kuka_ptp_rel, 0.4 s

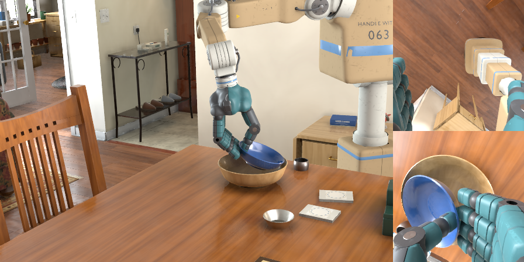R joints -13 86 89 -84 75 -77, 353 -614 111, 6 16 -98, -34 -92 -17, 0, tips 0 -13 179, 43 9 183, 14 9 183, -14 9 183, -43 9 183. L joints 24 131 129 -43 85 -55, 283 336 434, 0 1 -100, 0 -100 -1, 156, tips 0 97 180, 43 -93 183, 14 -93 183, -14 -93 183, -43 -93 183. Torso joints 731. Camera 1868 -1067 641, -93 20 -29, 22 97 -4

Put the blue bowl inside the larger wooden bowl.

R: PTP_REL {A1 0.26, A2 -0.31, A3 -0.21, A4 -0.32, A5 0.25, A6 -0.08}
L: PTP_REL {A1 0.06, A2 -0.22, A3 -0.03, A4 -0.13, A5 0.15, A6 0.10}
